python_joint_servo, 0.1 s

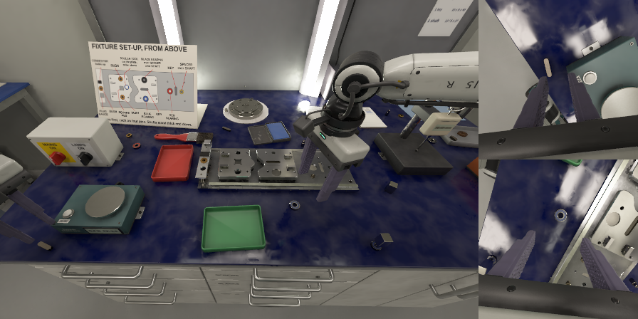R joints 110 40 -112 105 -77 78 -46, 448 -182 101, 0 0 -100, 96 28 0, 76. L joints 116 91 -118 116 89 -89 92, 346 445 71, 0 0 -100, 92 -38 0, 34. Torso joints 375. Base. Head 0 46. Camera 151 0 486, 70 0 -72, 0 -100 0
right.servo_j([1.923, 0.701, -1.958, 1.833, -1.351, 1.361, -0.799])
right.gripper.move(0.076)
left.servo_j([2.031, 1.594, -2.058, 2.017, 1.551, -1.547, 1.604])
left.gripper.move(0.034)
torso.move(0.375)
base.move(0.000, 0.000, 0.000)
head.move(-0.002, 0.797)

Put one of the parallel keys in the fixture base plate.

right.servo_j([1.923, 0.700, -1.958, 1.833, -1.352, 1.361, -0.798])
left.servo_j([2.001, 1.633, -2.071, 2.013, 1.520, -1.518, 1.614])
